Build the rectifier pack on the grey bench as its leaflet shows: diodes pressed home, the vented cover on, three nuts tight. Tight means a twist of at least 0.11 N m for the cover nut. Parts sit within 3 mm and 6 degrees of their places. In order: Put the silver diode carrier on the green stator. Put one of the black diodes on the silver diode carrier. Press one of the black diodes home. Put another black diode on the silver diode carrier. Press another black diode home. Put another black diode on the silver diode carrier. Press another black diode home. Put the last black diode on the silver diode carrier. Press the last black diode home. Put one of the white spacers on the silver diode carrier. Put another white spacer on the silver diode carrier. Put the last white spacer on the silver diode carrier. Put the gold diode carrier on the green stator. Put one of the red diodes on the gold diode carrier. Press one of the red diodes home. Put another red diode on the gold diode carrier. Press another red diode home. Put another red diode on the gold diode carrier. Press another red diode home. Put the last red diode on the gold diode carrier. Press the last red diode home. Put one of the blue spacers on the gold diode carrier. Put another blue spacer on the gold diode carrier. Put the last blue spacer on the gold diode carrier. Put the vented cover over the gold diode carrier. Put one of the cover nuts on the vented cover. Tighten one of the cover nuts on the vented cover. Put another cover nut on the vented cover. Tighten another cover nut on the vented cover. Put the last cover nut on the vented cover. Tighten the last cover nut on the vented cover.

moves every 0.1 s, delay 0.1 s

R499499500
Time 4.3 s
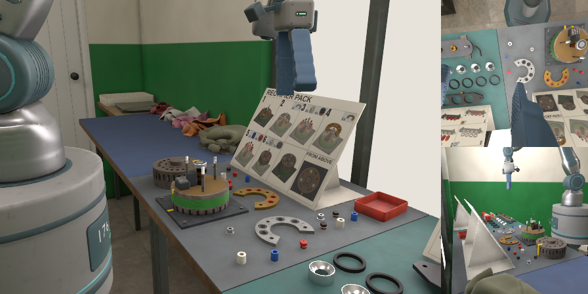C516 R530520412500600500490500600090e445414403

R499499500500499500500
R499500501500497500496
R499501501500495500500
R499501501500494500493
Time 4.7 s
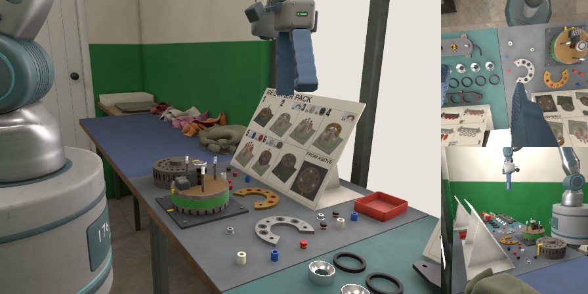C516 R531521412500600500487500599090e445414403

R499501501500494500500
R499502501500493500491
R499502501500492500500
R499503502500491500495
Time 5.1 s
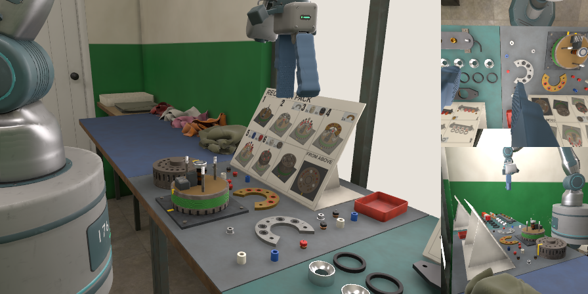C516 R531522412500600500477500597079e446414403

R500503502500489500500
R500504502500488500494
R500504502500486499500
R500505503500485499493
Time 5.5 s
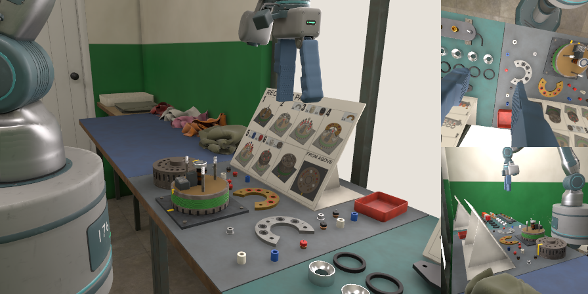C516 R531524413500600500461500592068e447415404

R500505503500484500500
R500505503500484500493
R500505503500483500500
R500506503500482500494
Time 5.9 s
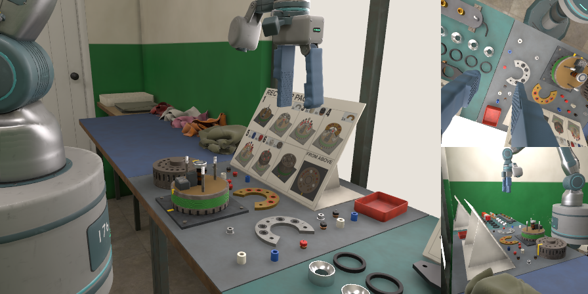C516 R532527415500600500440500580054e449415404

R500506503500482500500
R500506503500483500500
R500505503500484500500
R500505503500484500500
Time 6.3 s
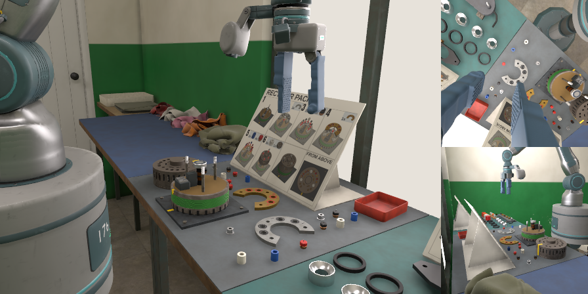C516 R532530416500600500421500562048e451416405

R500505502500485500500
R499505502500486500500
R499504502500488500500
R499503502500489500500
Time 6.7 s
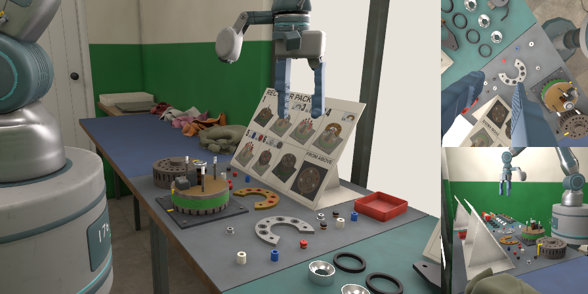C516 R532532417500600500410500543048e452417406

R500503501500490500500
R500502501500492500500
R499501501500493500500
R499501501500494500500
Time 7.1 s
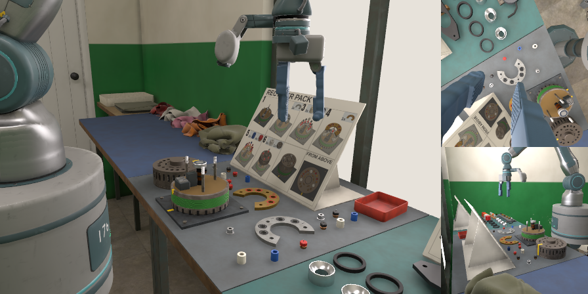C516 R533534418500600500405500530048e453418406

R499501501500494500500
R499501501500495499500
R499500501500497499500
hold
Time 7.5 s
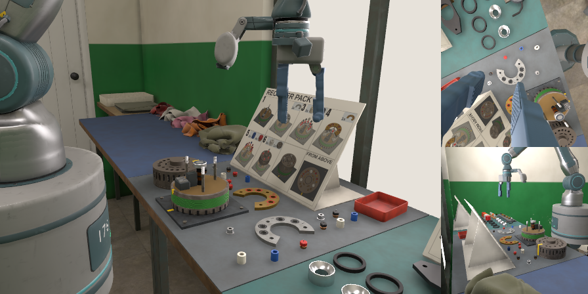C516 R533535418500600500402500522048e454418406

hold
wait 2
R498499499
R498498499
R498498499
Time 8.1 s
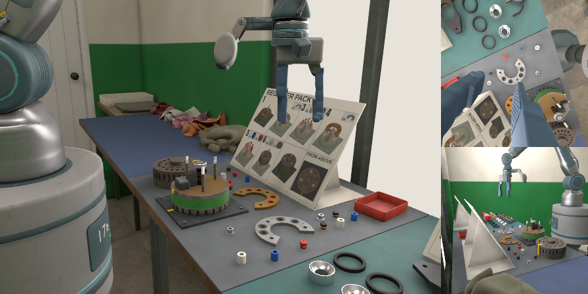C516 R533535418500600499402500522048e454418406

hold
hold
R499499500500499500503
R499501501501495500503
R499504502501491501497
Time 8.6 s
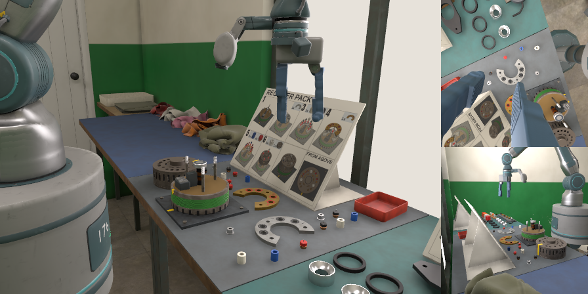C516 R533534418500600499402500521049e453418406

R499506502500490501500
R500506503500489500500
R500507503500488500500
R500508503500488500500
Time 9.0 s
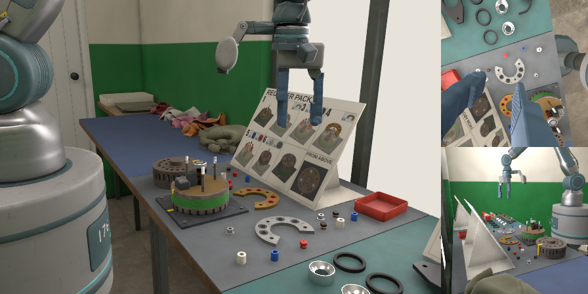C516 R533537419499600500400499507046e455419407

R501510504500487500500
R501511505500486501500
R500513505500485501500
R500515505500484500503
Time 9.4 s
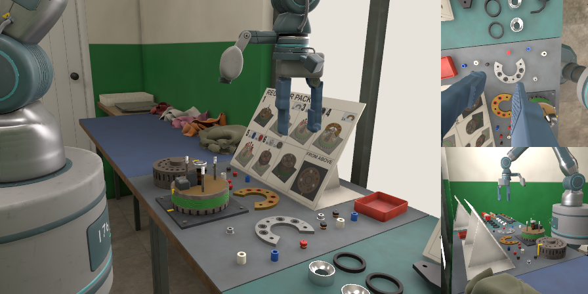C516 R534542421498600500401498487046e459421408

R500516506500484500503
R501517507500483500503
R501519507500482501495
R501520507500482501500
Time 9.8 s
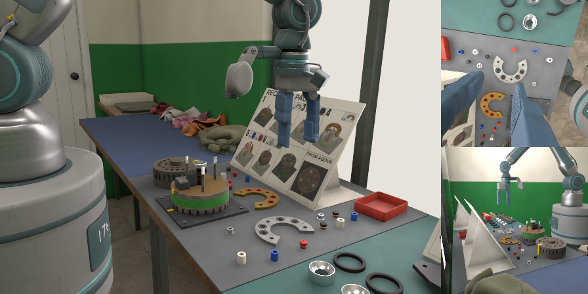C516 R534549424498600499407497463049e464424410

R501522506499481500500
R501523506499481500500
R501523507500481500500
R501523507500481500500
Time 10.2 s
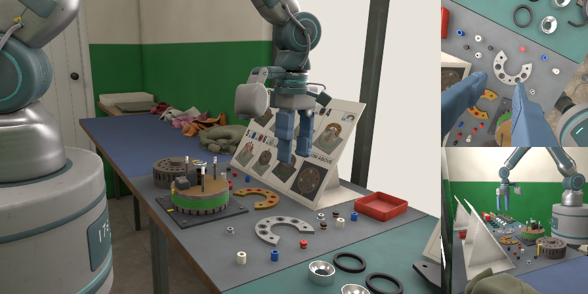C516 R535559427497600497421496439044e470428413

R501523505500481500500
R501523505500482500503
R500523504499483500500
R500522504499483500500
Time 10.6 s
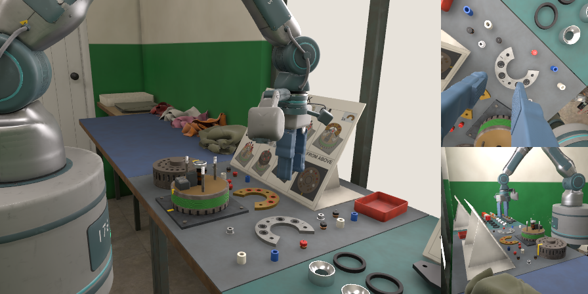C516 R536569430496600497441495419044e476434416

R500520503500484500497
R500519502500485500500
R500518501499485499500
R500516502499486499500
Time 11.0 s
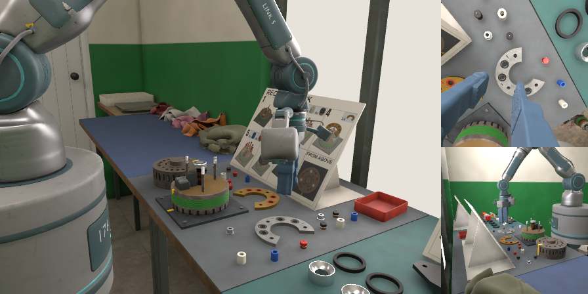C516 R536579431497600495463494407042e481440419

R499514501500487500500
R499513501500488500500
R499511500500489500500
R499509500499490499500
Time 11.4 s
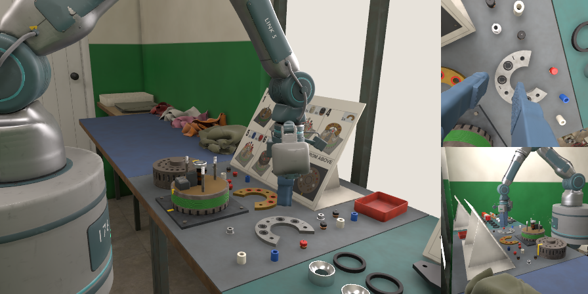C516 R536586432498600494482493402042e484444421

R500507500499491499500
R499507500500493500500
R500507499500496500500
R500506499
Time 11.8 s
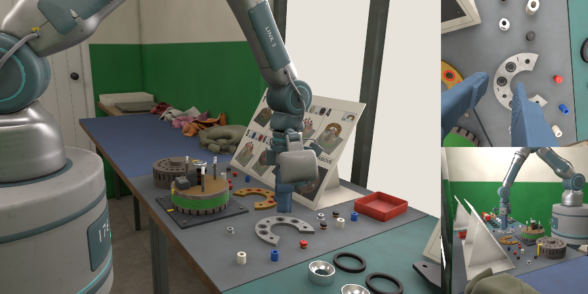C516 R536590432499600492495492400042e486446422

hold
hold
hold
R499500499
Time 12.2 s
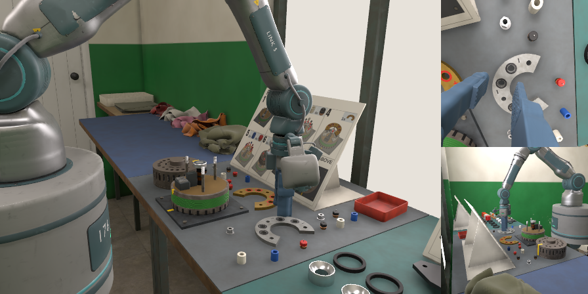C516 R537592432500600492496492400042e487447422

R500502499
R500504499
R499504499500501499500
R499504500
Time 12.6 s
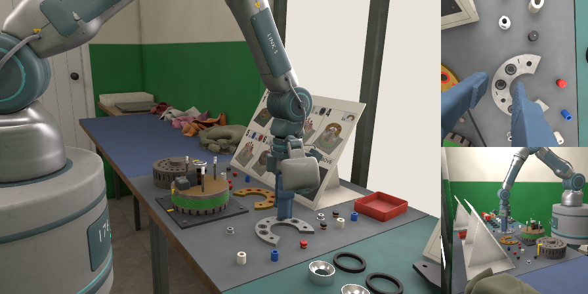C516 R537593432500600492496492400042e488448422

R499505500
R499505500
R499504499
R499504499
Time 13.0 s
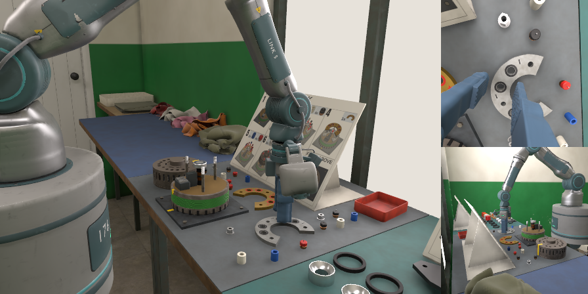C516 R537596432500600492495492400042e489450423

R499504499
R500504500
R500503500
R499502500
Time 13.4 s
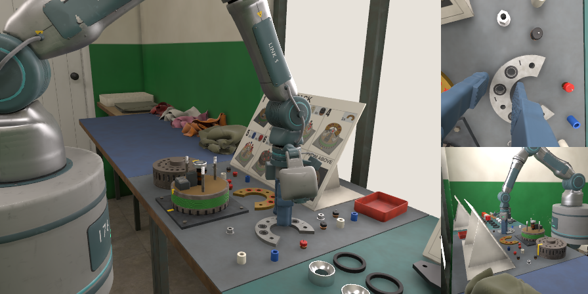C516 R537598432500600492495492400042e490451423

hold
R499500499
R499500499
hold
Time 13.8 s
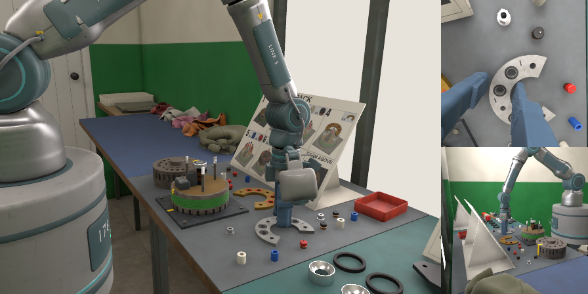C516 R537599432500600492495492400042e490452423

R499500500
hold
hold
R499499499
hold
R499500499
hold
R499499499
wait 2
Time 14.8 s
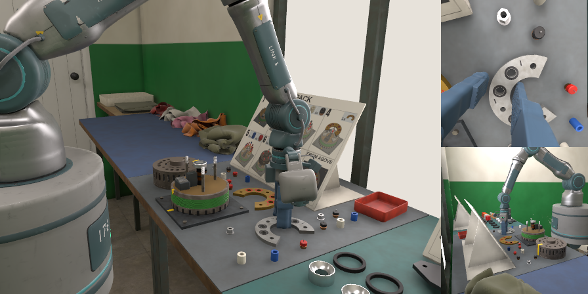C516 R537599432500600492495492400042e490453423

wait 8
R499499500500500500494
hold
hold
hold
hold
hold
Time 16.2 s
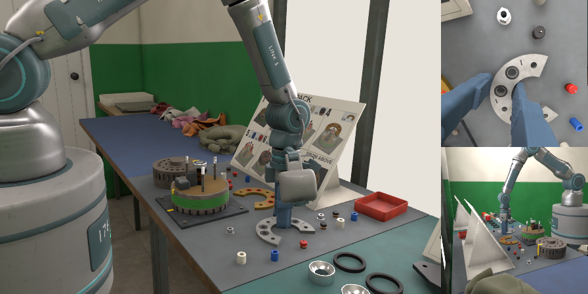C516 R537599432500600492495492400037e490453423

R500499499501500500490
hold
hold
hold
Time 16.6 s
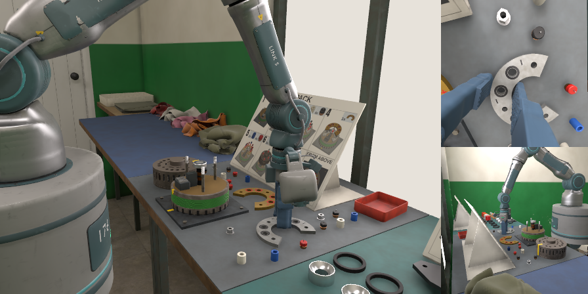C516 R537599432500600493495493400036e490453423

hold
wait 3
R499497499
R499496499
R499495499500500500500
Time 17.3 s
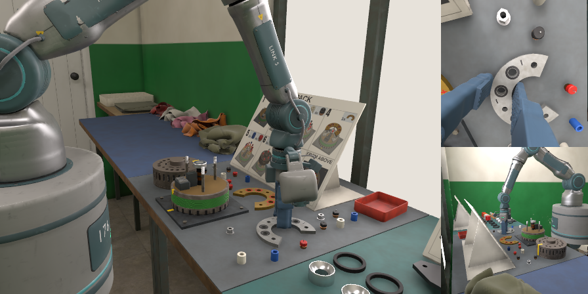C516 R537599432500600493495493400035e490452423

R499493500
R499490500
R499488500
R499486500
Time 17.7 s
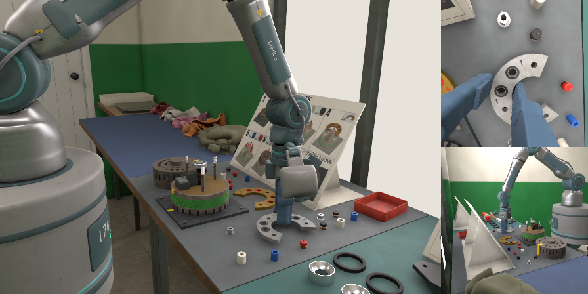C516 R537596432500600493495493400035e489451423

R499485499
R499485499
R499486499
R499488500
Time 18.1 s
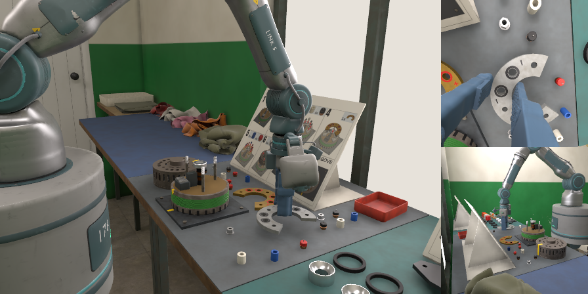C516 R537591432500600493495493400035e487447422

R499491499
R499495499
hold
hold
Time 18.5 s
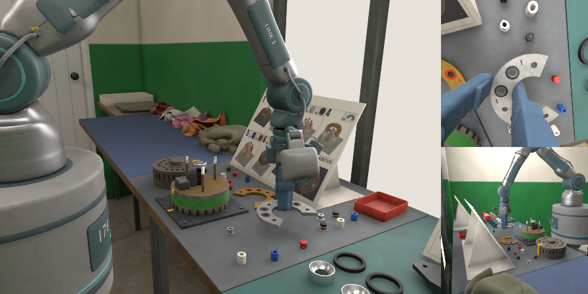C516 R537588432500600493495493400035e485445422

R499495500
R499492500500501500500
R499490500500505500500
R499489499500508500500
R498488499500510500500
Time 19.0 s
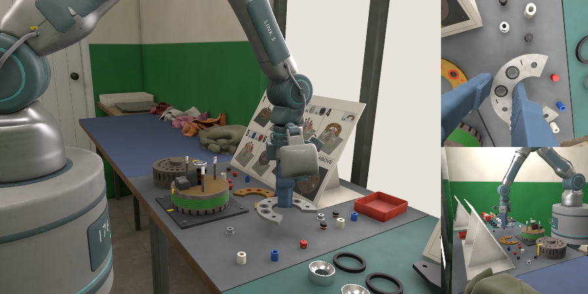C516 R537586432500600493492493401035e484443421

R498488500500511500500
R498486501500511500500
R498484501500511500500
R496482501500512500500
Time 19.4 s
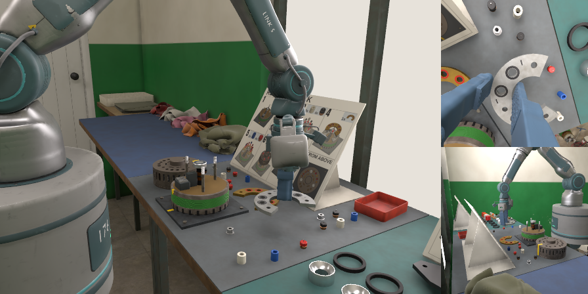C516 R536581432499600493477493403035e482441421

R495482501500514501500
R494480502500514501500
R492479504500515500500
R489479506500516500500
